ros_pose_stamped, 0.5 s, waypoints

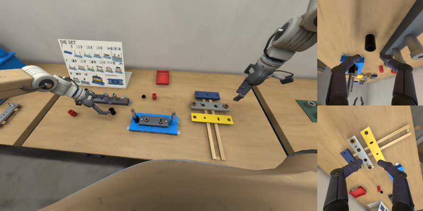R 330 -400 236, 0 0 -100, -71 71 0, 36, tips 0 -27 146, 0 26 147. L 463 226 74, 0 -53 -85, 100 1 -1, 47, tips 0 32 145, 0 -31 146. Base. Head -9 56. Camera 89 -11 595, 55 -8 -83, -15 -99 0
right_pose: {position: {x: 0.3296, y: -0.3998, z: 0.2362}, orientation: {x: -0.384, y: 0.924, z: 0.000, w: 0.002}}
right_gripper: {position: 0.0359}
right_thumb: {thumb_x: 0.0000, thumb_y: -0.0265, thumb_z: 0.1458}
right_index: {index_x: 0.0000, index_y: 0.0260, index_z: 0.1467}
left_pose: {position: {x: 0.4630, y: 0.2257, z: 0.0736}, orientation: {x: 0.674, y: 0.685, z: -0.197, w: 0.195}}
left_gripper: {position: 0.0468}
left_thumb: {thumb_x: 0.0000, thumb_y: 0.0321, thumb_z: 0.1455}
left_index: {index_x: 0.0000, index_y: -0.0313, index_z: 0.1465}
base: {forward: 0.0000, left: 0.0000, turn_left: 0.000}
head: {pan: -0.152, tilt: 0.983}

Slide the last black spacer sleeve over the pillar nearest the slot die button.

right_pose: {position: {x: 0.3299, y: -0.3997, z: 0.2360}, orientation: {x: -0.384, y: 0.924, z: 0.001, w: 0.002}}
right_gripper: {position: 0.0360}
right_thumb: {thumb_x: 0.0000, thumb_y: -0.0263, thumb_z: 0.1458}
right_index: {index_x: 0.0000, index_y: 0.0266, index_z: 0.1470}
left_pose: {position: {x: 0.4651, y: 0.2265, z: 0.0387}, orientation: {x: 0.675, y: 0.685, z: -0.191, w: 0.196}}
left_gripper: {position: 0.0469}
left_thumb: {thumb_x: 0.0000, thumb_y: 0.0323, thumb_z: 0.1455}
left_index: {index_x: 0.0000, index_y: -0.0315, index_z: 0.1465}
base: {forward: -0.0001, left: -0.0002, turn_left: 0.000}
